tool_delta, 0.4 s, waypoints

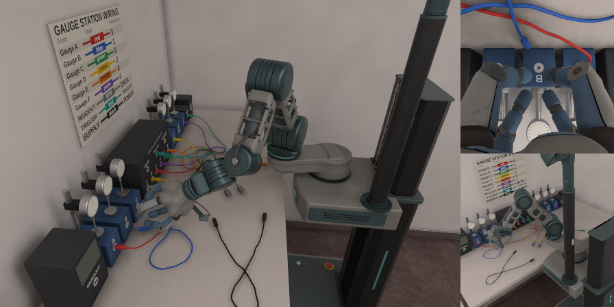R -237 615 681, -80 59 9, -49 -57 -65, 29, tips 0 -24 158, 23 0 158, 0 24 158, -24 0 158. Base. Camera 1566, 0 52 85, 100 0 0

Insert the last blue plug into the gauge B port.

R505464553503519490501t500500500i500500500m500500500r500500500 B500500500
